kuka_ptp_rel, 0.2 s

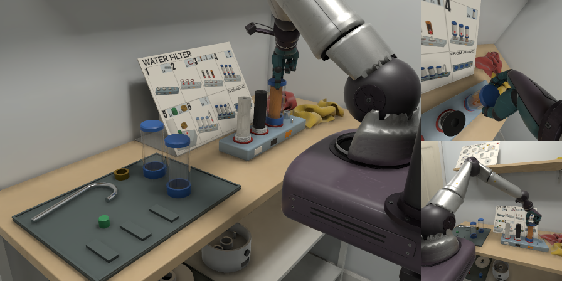R joints 0 47 -58 97 61 28 -25, 482 -383 178, 0 2 -100, 50 -86 -1, 49, tips 14 14 124, 24 78 125, 6 77 125, -10 42 57, -22 41 52. Torso joints 754. Base. Camera -124 648 484, 60 -70 -39, -76 -65 0

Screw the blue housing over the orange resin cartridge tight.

PTP_REL {A1 -1.71, A2 2.41, A3 -2.74, A4 -0.28, A5 -0.38, A6 1.65, A7 5.13}
GRIP(34.1)
SET_thumb({thumb_x 1.0, thumb_y 0.5, thumb_z 0.1})
SET_ring({ring_x -0.1, ring_y 1.1, ring_z -0.9})
SET_little({little_x -0.5, little_y 1.3, little_z -1.2})
SET_torso({t1 1.1})
